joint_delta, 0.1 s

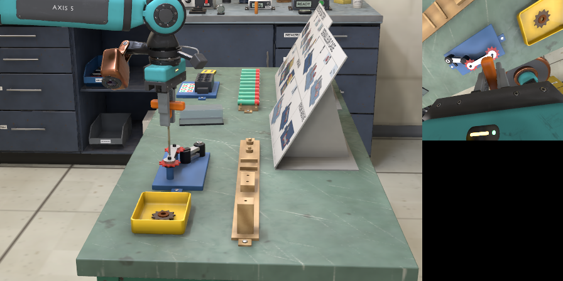R joints -13 -4 100 0 84 -151, 606 127 150, 0 0 -100, -28 -96 0, 16. Camera 786 -1182 556, -6 94 -33, 100 6 -1

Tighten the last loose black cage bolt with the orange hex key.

R500500506500495425484
